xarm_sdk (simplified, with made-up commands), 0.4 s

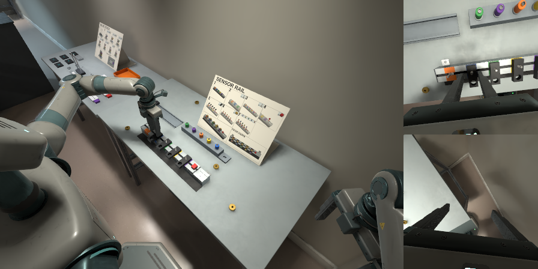R 525 -498 244, 0 0 -100, -65 -76 0, 128. L 521 315 85, 0 0 -100, 0 -100 0, 44. Base. Camera 174 -387 814, 48 51 -71, 71 -70 -1
right.set_servo_cartesian([524.9, -498.4, 244.1, -180.0, 0.0, -40.7])
right.set_gripper_position(850)
left.set_servo_cartesian([520.5, 315.5, 84.7, -179.8, -0.2, 0.2])
left.set_gripper_position(293)
base.move(0.0, 0.0, 0.0)

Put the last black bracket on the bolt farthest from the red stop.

right.set_servo_cartesian([524.7, -498.6, 244.1, -180.0, 0.0, -40.7])
left.set_servo_cartesian([574.8, 398.5, 104.3, -179.8, -0.1, 0.2])
base.move(-0.1, -0.1, 0.0)
